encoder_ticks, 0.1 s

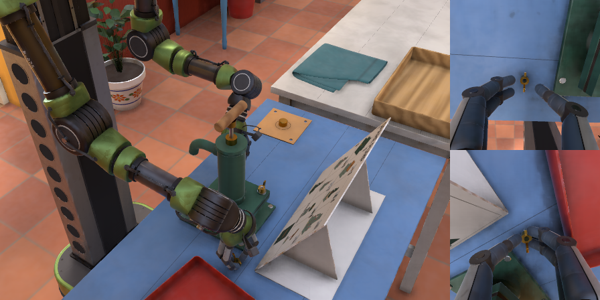R joints -4 15 64 39 -64 106, 576 -128 778, 0 0 -100, -42 -91 0, 8, tips 0 -13 144, 12 11 146, -12 12 146. L joints 2 -12 100 41 -88 84, 393 154 807, 7 -2 -100, -3 -100 2, 32, tips 0 25 146, 12 -24 146, -12 -24 147. Torso joints 710. Base. Camera 953 -738 1737, -43 64 -64, 84 55 -1
2007,2222,2780,2489,1323,3254,8,0,-13,144,12,11,146,-12,12,146,2067,1910,3189,2518,1049,2999,32,0,25,146,12,-24,146,-12,-24,147,710,0,0,2048

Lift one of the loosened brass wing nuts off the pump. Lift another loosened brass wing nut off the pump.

2007,2222,2782,2489,1322,3254,0,0,-5,141,12,4,143,-12,4,143,2050,1933,3172,2505,1038,3060,32,0,25,146,12,-25,146,-12,-25,146,710,0,0,2048
